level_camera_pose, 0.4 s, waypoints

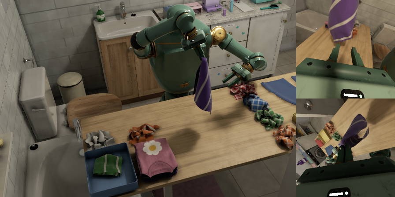R 206 768 1280, 43 89 -13, -89 44 10, 2. L 364 997 1372, -83 39 -39, -43 0 90, 36. Base. Camera 1243, -4 62 79, 100 7 0
R552692570543589487411544510002 L591749593417539461457500590036 B500500500

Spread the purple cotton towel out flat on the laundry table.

R553692570546589501417543536003
